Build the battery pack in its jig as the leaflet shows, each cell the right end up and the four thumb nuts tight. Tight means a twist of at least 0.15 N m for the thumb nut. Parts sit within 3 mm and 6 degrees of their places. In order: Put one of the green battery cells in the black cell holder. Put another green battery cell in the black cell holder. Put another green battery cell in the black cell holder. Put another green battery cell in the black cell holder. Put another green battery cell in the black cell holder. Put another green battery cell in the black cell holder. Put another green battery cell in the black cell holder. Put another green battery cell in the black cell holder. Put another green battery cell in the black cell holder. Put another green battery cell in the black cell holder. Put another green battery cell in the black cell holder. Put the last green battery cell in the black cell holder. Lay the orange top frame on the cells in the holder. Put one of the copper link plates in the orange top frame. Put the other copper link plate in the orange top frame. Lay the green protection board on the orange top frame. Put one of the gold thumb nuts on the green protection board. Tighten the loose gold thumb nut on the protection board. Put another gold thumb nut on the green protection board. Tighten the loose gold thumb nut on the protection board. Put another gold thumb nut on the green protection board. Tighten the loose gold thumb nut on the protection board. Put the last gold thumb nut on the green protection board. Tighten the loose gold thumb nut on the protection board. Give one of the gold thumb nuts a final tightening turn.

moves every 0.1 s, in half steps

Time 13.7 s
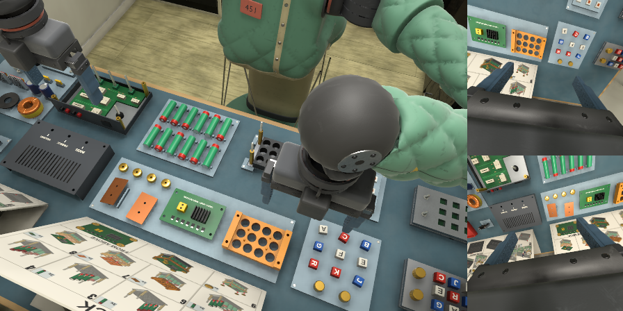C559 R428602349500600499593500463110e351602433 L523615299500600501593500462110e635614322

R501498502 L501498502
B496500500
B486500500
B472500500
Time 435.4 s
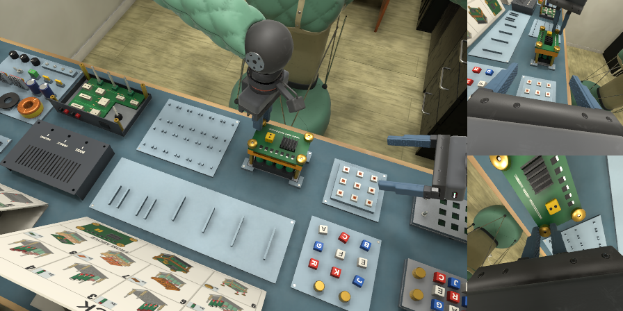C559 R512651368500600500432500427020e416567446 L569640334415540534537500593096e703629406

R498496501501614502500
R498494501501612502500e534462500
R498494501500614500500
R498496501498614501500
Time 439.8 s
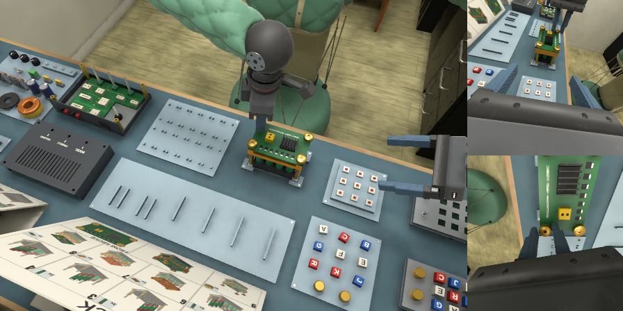C559 R511651367500600500497500400027e414573445 L569640334415540534537500593096e703629406

R499496503498386501500
R499498503500388500500e496544484
R498498501500390500500
R499498503500388500500
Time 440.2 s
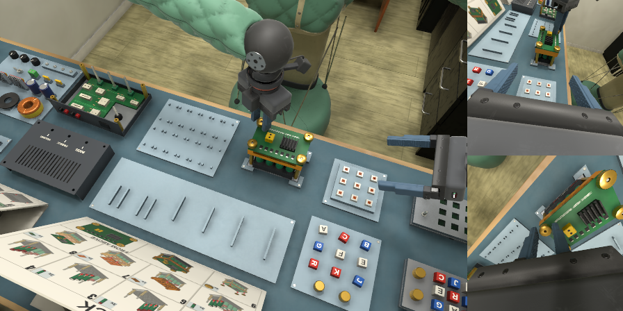C559 R511651367500600499571499429027e411580443 L569640334415540534537500593096e703629406

R501498502500386500500e501538485
R501498504500388500500
R501496504498390501500
R500496504498386501500e501534487
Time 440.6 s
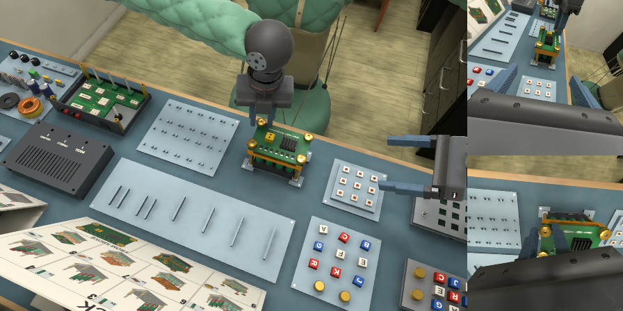C559 R512651367501600499600499502027e410587442 L569640334415540534537500593096e704629406

R499496503500388500500
R499496503500394500500
R499500503500434500500
R498498501500474500500
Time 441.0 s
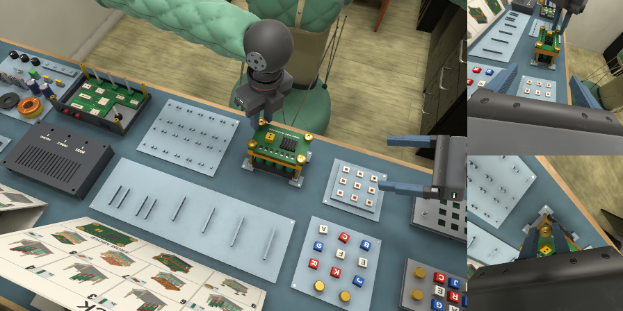C559 R512651367501600500581499559027e409592441 L569640334415540534537500593096e704629406

hold
hold
R499496503498500501473
hold
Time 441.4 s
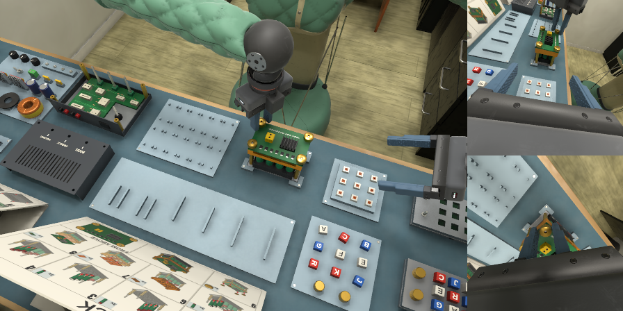C559 R512651367501600499580500559021e409592441 L569640334415540534537500593096e704629406

hold
R499498503
R499498503500508500500e508500493
R499498503500546500500
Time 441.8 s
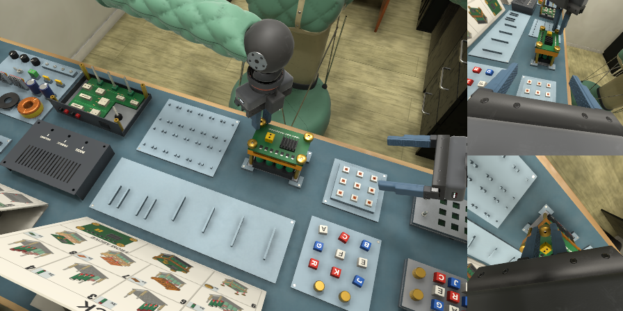C559 R512651367501600499584499555020e409592441 L569640334415540534537500593096e704629406

R499498503500588500500e511486496
R499498503500608500500
R499498503500612500500e512480498
R499496503500614500500
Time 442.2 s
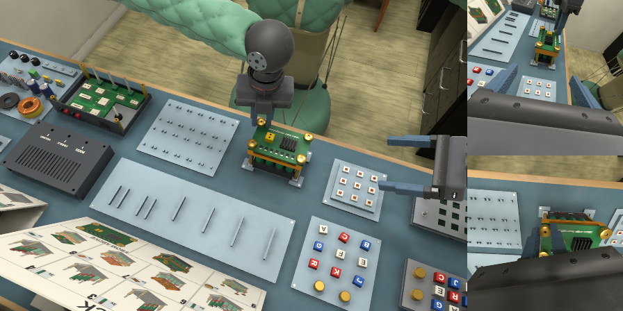C559 R512651367500600499598499482020e410587442 L569640334415540534537500593096e703629406

R497496503500614500500e512476498
R497496503500614500500
R497496503500612500500e515474499
R497496503500612500500
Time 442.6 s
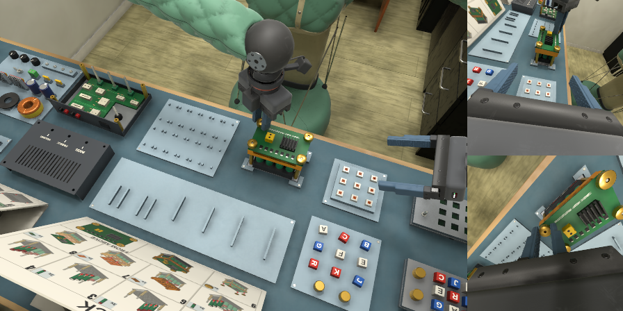C559 R512651367500600499555499416020e411580443 L569640334415540534537500593096e704629406

R499496503500612500500e516474498
R500496504500616500500
R500496504500612500500e520470497
R500496504500614500500
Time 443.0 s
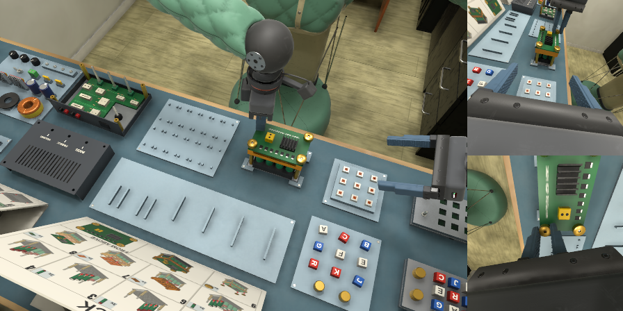C559 R512651368500600499476499403020e413573445 L569640334415540534537500593096e703629406

R499496503500612500500e523468498
R499496503500614500500
R499496503500610500500e527466498
R499496503500614500500
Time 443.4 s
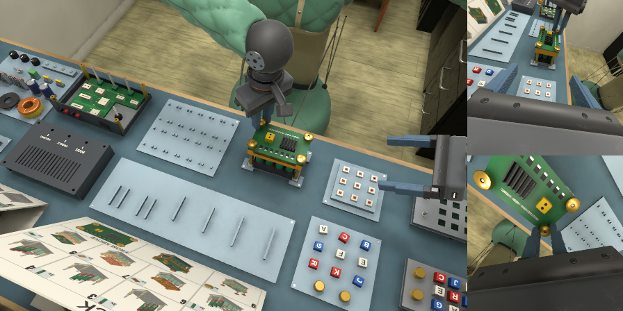C559 R512651368500600500413500450020e417565446 L569640334415540534537500593096e703629406

R499496503500612500500
R499496503500614500500e533462498
R499496503500612500500
R499496503500612500500e540458500
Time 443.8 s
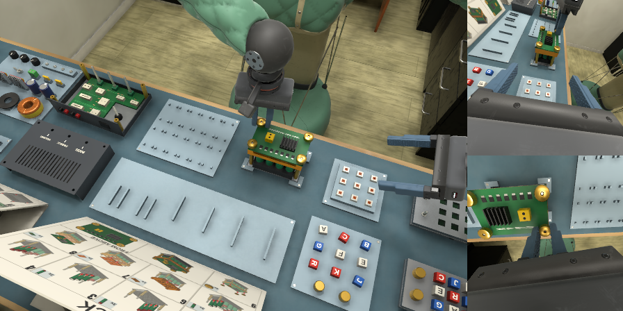C559 R512651368500600500405500531020e422555448 L569640334415540534537500593096e703629406

R499496503500610500500
R499496503500610500500
R499496503500612500500e549456501
R499496503500614500500
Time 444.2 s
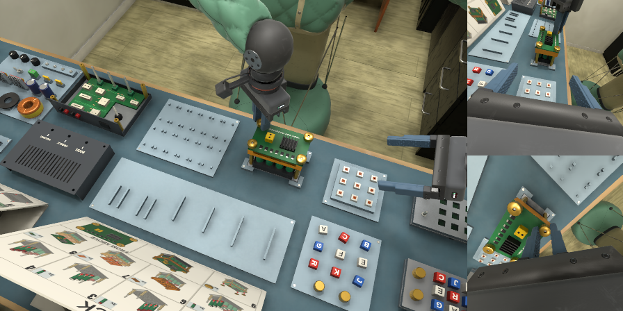C559 R513651368501600500456500590020e430545451 L569640334415540534537500593096e703629406

R499496503500612500500
R498496505500614500500
R498494505503612501500
R498494505503610501500
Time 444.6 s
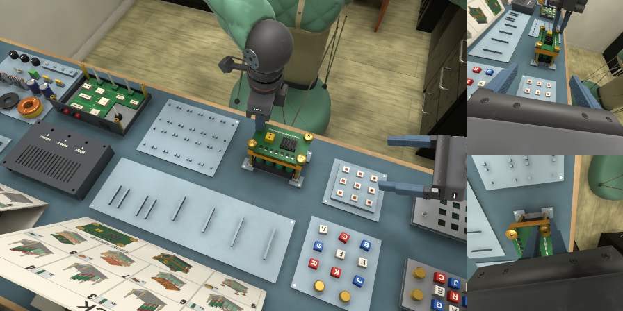C559 R513651367501600500535499593020e441534454 L569640334415540534537500593096e703629406

R498496505501606502500
R498494505500568500500
hold
hold
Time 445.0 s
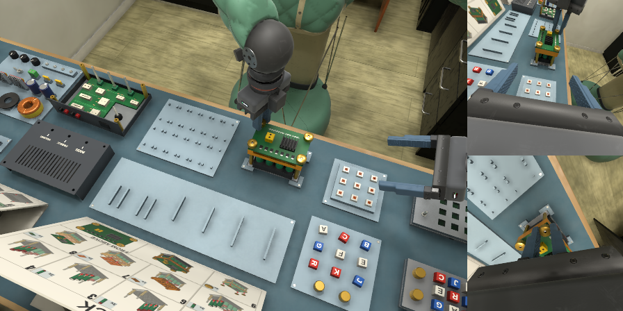C559 R513651367502600499569499572020e450527456 L569640334415540534537500593096e703629406

hold
R498494505501498502515
R498494505501498502507
hold
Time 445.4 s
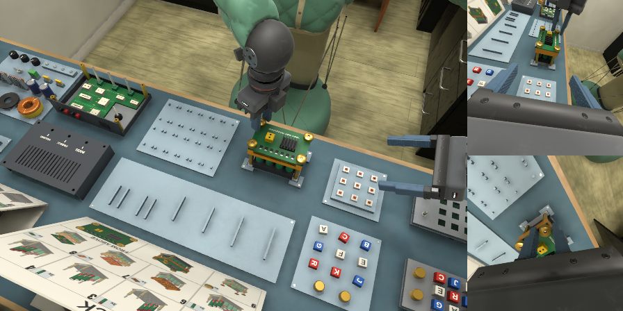C559 R512651367501600500569500572027e451527456 L569640334415540534537500593096e703629406

hold
R501498502500500500500
hold
hold
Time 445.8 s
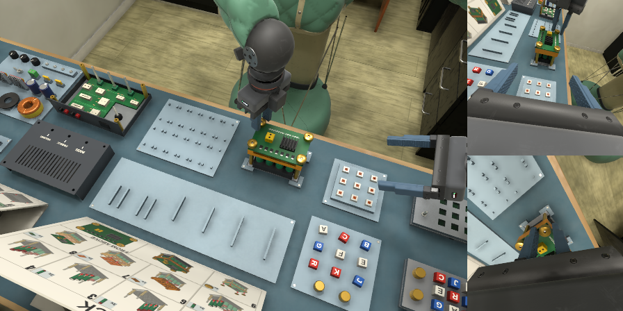C559 R513651367501600500569500572027e451527456 L569640334415540534537500593096e703629406

hold
hold
R499498503500454500500
R499498503500408500500
R496500501500390500500
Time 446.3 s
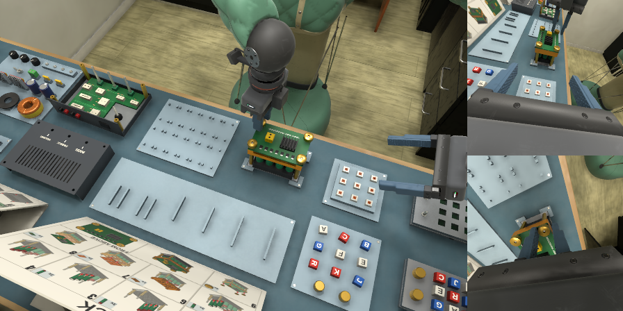C559 R513651367501600500543500590027e445531455 L569640334415540534537500593096e703629406

R496498501500388500500
R499496503500386500500e447564473
R501496504500386500500
R501496504499386498500
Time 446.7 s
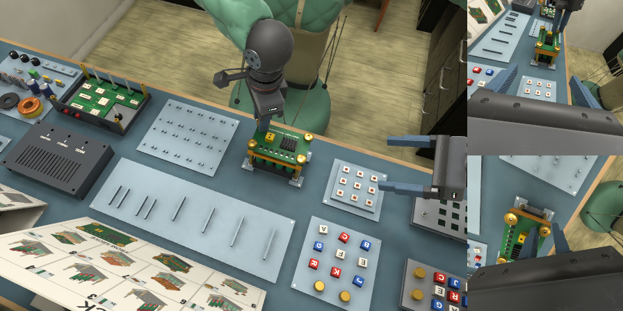C559 R513651368500600501465499594027e433542451 L569640334415540534537500593096e703629406

R499498503499388498500
R497498503498386501500e466562477
R499498503498386501500
R501498502500386500500
